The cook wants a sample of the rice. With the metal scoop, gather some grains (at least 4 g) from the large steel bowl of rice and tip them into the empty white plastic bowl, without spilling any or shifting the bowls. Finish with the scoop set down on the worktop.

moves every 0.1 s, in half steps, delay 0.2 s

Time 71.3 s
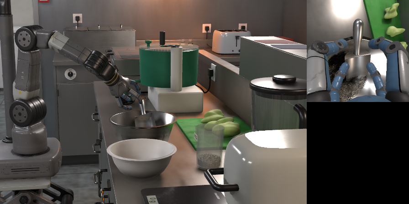C513 R482608716555568548568496427051t500468623i532500623m500532623r468500623e389550712

hold
hold
hold
hold
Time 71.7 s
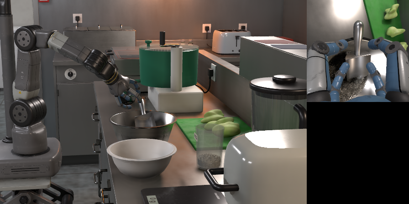C513 R481607716554569548568497427049t500469623i531500623m500532623r468500623e389550712

hold
hold
R506506506
R514516514
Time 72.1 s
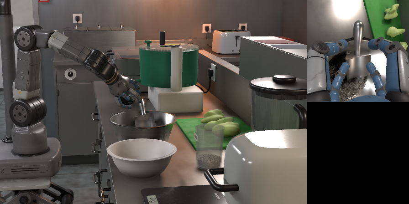C513 R481607716554569548568497427049t500469623i531500623m500532623r468500623e389550712

R521524520500502500500
R523528520
R522528519
R518522517
